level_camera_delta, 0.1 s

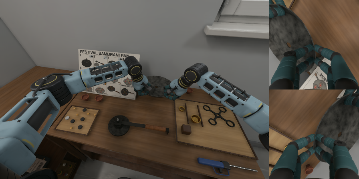R 202 463 416, -20 93 30, -50 -36 79, 0, tips 19 -2 129, 19 10 129, -19 10 130, -19 -3 129. L 56 462 444, 30 93 20, -75 36 -55, 0, tips 19 4 129, 19 -9 130, -19 -8 130, -19 5 130. Base. Head 12 45. Camera 577, 0 71 71, 100 0 0

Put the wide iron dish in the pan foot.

R502492500501500498500t500523484i500464474m500465474r500533472 L500493500501500501501t499479487i500537473m500536472r500464469 B500500500
